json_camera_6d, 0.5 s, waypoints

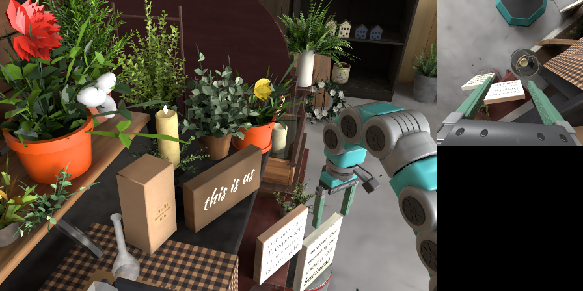R 274 174 942, 0 84 54, -88 26 -40, 80. Camera 1463, 0 -84 -54
{"arm": {"position": [0.274, 0.174, 0.942], "rotation": [0.479, 0.476, -0.737, -0.878, 0.262, -0.401], "gripper": 0.080}}

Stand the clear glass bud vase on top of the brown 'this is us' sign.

{"arm": {"position": [0.273, 0.163, 0.934], "rotation": [0.479, 0.476, -0.737, -0.878, 0.261, -0.402], "gripper": 0.080}}
